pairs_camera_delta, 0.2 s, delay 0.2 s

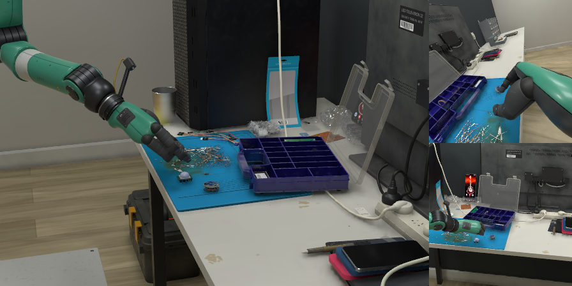R -76 19 1593, 73 55 41, 26 34 -90, 22, tips 22 28 153, 23 87 155, 8 54 93. Camera 633, -1 -94 -34

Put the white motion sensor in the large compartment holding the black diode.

position x=-9 y=+5 z=+1 rotation rx=-0.5 ry=-0.5 rz=-1.6 grip=+1 thumb thumb_x=+0 thumb_y=+0 thumb_z=+0 index index_x=+0 index_y=+0 index_z=+0 middle middle_x=+0 middle_y=+0 middle_z=+1
